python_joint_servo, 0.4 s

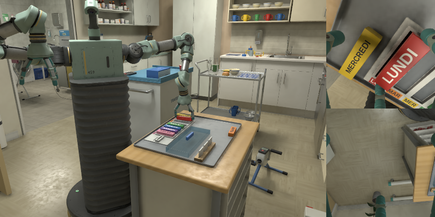R joints 104 53 -71 121 -123 143 107, 374 -253 392, 0 0 -100, 0 100 0, 142, tips 0 -82 147, 71 41 147, -71 41 147. L joints 30 106 -93 128 -149 54 44, 109 546 45, -8 20 -98, 98 19 -5, 116, tips 0 68 146, 54 -32 147, -58 -35 146. Torso joints 370. Base. Camera 1453 -160 584, -88 35 -31, 37 93 0
right.servo_j([1.808, 0.928, -1.241, 2.113, -2.140, 2.497, 1.873])
right.gripper.move(0.142)
right.move_thumb(0.000, -0.082, 0.147)
right.move_index(0.071, 0.041, 0.147)
right.move_middle(-0.071, 0.041, 0.147)
left.servo_j([0.521, 1.851, -1.622, 2.238, -2.596, 0.935, 0.763])
left.gripper.move(0.116)
left.move_thumb(0.000, 0.068, 0.146)
left.move_index(0.054, -0.032, 0.147)
left.move_middle(-0.058, -0.035, 0.146)
torso.move(0.370)
base.move(0.000, 0.000, 0.000)

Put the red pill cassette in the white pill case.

left.servo_j([0.496, 1.802, -1.571, 2.244, -2.614, 1.094, 0.720])
left.gripper.move(0.101)
left.move_thumb(0.000, 0.065, 0.147)
left.move_middle(-0.055, -0.031, 0.147)
